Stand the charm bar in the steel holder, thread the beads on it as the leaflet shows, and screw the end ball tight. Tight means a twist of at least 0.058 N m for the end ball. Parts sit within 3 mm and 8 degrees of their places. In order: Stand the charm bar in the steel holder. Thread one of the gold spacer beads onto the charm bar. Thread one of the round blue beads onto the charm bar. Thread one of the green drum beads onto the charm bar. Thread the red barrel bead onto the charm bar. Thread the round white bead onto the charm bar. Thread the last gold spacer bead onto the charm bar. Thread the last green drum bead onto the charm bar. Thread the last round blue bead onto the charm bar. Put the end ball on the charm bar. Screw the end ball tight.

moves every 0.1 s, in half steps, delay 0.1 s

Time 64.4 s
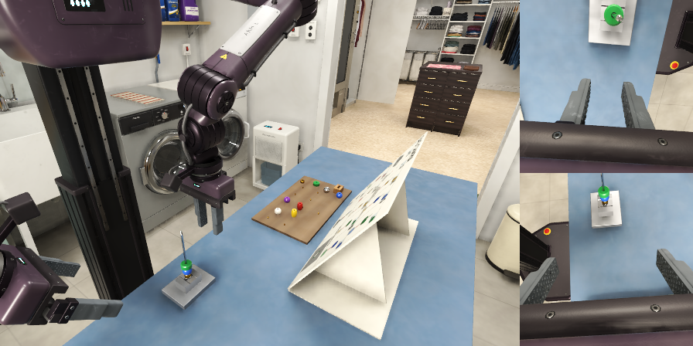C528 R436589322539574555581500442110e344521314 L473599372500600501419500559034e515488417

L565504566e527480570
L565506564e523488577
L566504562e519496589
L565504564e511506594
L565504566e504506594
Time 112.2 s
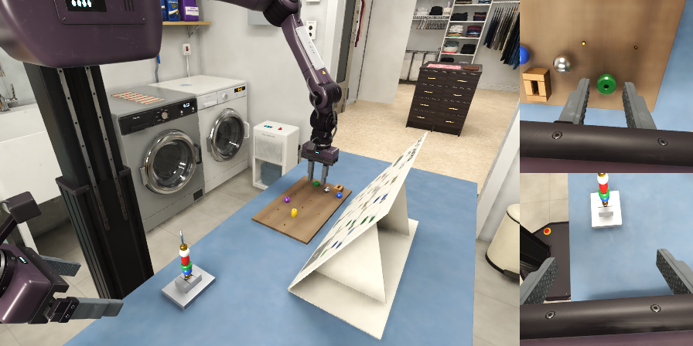C528 R437589322539574555581500442110e344521314 L547623462500600501419499559036e513490486

L499510497
L496502499
L497498501
hold
hold
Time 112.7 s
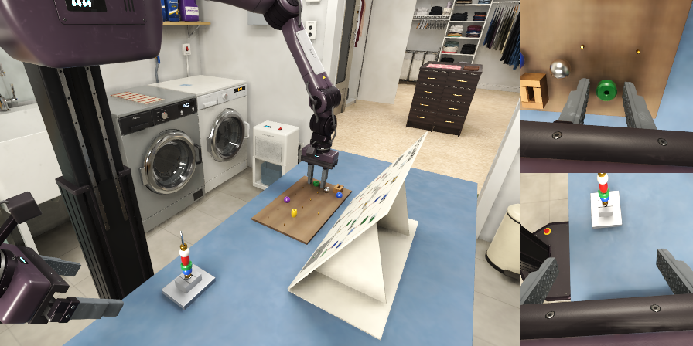C528 R437589322539574555581500442110e344521314 L547625461500600501419499559036e513492484

hold
L498498499500500500497
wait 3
L499498502500500500497
hold
L497500501500500500497
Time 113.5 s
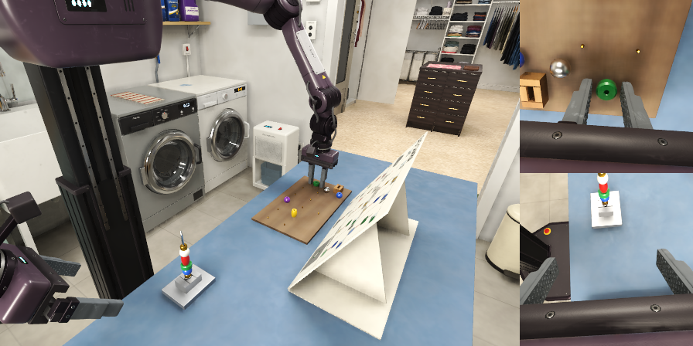C528 R437589322539574555581500442110e344521314 L547625462500600501419499559031e513492484

hold
L498498499500500500497
hold
L498498499498500499497
hold
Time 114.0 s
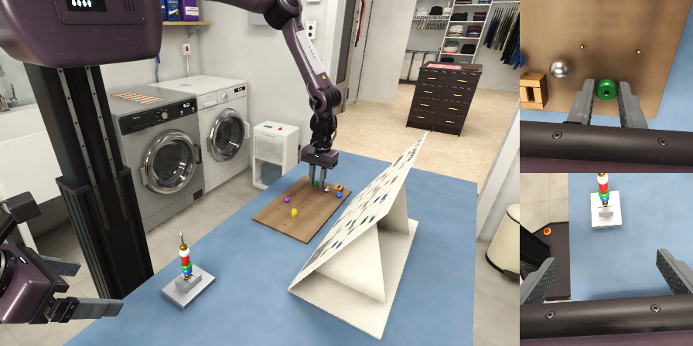C528 R437589322539574555581500442110e344521314 L547625461500600501419499559022e513492484

L497498501500500500497
hold
hold
hold
L497486501
L497472501
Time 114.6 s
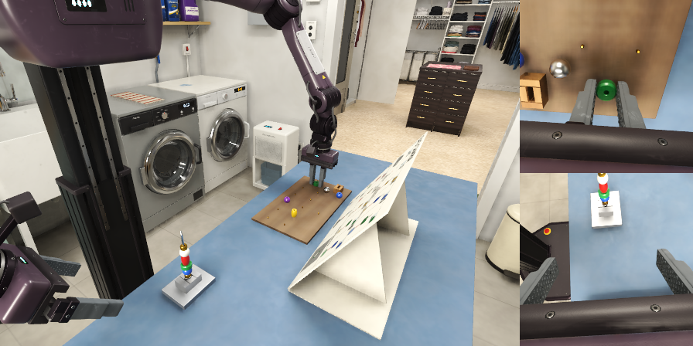C528 R437589322539574555581500442110e344521314 L547625461500600500419499559022e513492484

L497456501
L496442499
L491430491
L480424478
L470428465
